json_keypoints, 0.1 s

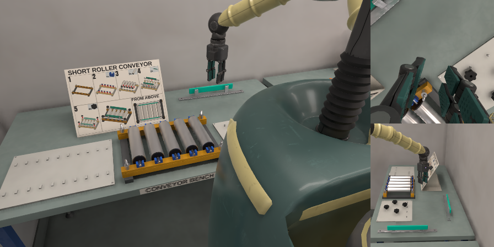R 808 -167 197, -1 0 -100, -83 -56 0, 34. Base. Camera -157 282 659, 79 -24 -56, -31 -95 -2
{"arm": {"points": [808.4, -167.4, 317.3, 830.2, -151.8, 197.2, 784.9, -182.0, 197.4]}, "base": [0.0, 0.0, 0.000]}

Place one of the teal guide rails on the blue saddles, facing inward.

{"arm": {"points": [868.4, -188.0, 315.5, 893.3, -177.7, 195.5, 843.2, -198.6, 195.6]}, "base": [0.1, 0.0, 0.000]}
